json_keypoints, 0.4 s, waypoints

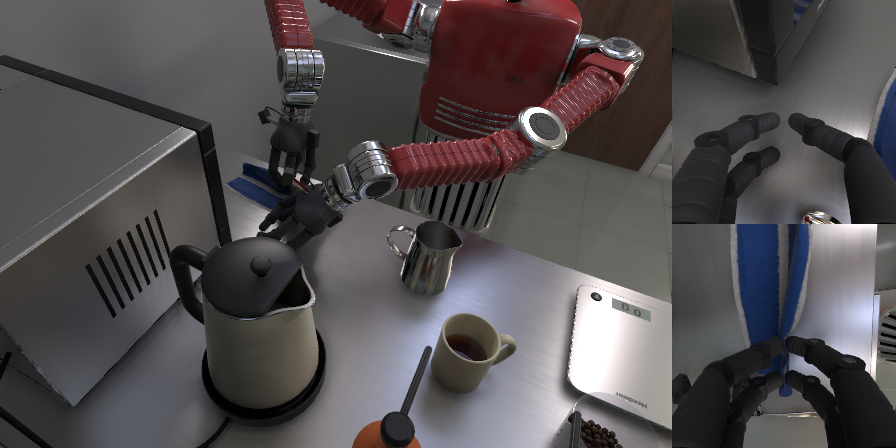R 573 -276 42, 17 -2 -99, -98 14 -17, 0, tips 18 -6 147, 18 8 147, -18 7 147, -18 -7 148. L 707 -238 28, 32 -66 -68, -91 -40 -3, 7, tips 18 11 146, 18 -12 146, -18 -11 147, -18 74 147. Camera 1174 105 609, -66 -30 -69, -45 89 4
{"right": {"points": [553.5, -273.3, 160.5, 583.2, -277.0, 43.9, 563.6, -274.3, 40.5], "thumb": [18.4, -6.3, 147.2], "index": [18.4, 8.3, 147.4], "middle": [-18.4, 7.2, 147.4], "ring": [-18.4, -7.0, 147.7]}, "left": {"points": [669.0, -158.9, 109.4, 694.7, -243.6, 27.3, 719.2, -232.8, 28.2], "thumb": [18.4, 11.1, 146.5], "index": [18.4, -11.6, 146.5], "middle": [-18.4, -11.1, 146.6], "ring": [-18.4, 74.0, 147.4]}}

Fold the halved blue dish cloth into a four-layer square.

{"right": {"points": [558.1, -273.8, 150.3, 588.1, -277.6, 33.8, 568.6, -274.9, 30.4], "thumb": [18.5, 30.1, 120.5], "index": [18.4, -40.4, 105.8], "middle": [-18.4, -40.2, 106.6], "ring": [-18.4, 41.1, 106.0]}, "left": {"points": [668.5, -159.7, 107.0, 694.9, -243.8, 24.5, 719.2, -233.2, 25.6], "thumb": [18.4, 11.1, 146.4], "index": [18.4, -12.2, 146.4], "middle": [-18.4, -11.9, 146.2], "ring": [-18.4, 76.9, 144.1]}}
